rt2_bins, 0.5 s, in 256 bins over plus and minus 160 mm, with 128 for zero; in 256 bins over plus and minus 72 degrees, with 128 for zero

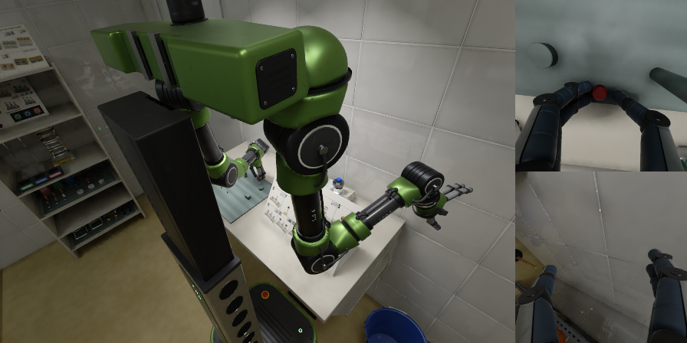R 539 -436 294, 78 -37 -50, 51 -9 86, 126, tips 0 -75 146, 12 74 147, -12 74 147. L 454 424 27, 0 -5 -100, 3 100 -5, 28, tips 0 24 146, 12 -21 147, -12 -22 147. Base. Camera -224 -472 939, 48 63 -61, 73 -67 -12

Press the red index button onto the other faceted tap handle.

0 128 128 128 128 128 128 0 128 128 128 128 128 128 128 128 128 128 128 128 128 128 128 254 128 123 128 128 135 128 128 134 128 128 128 128
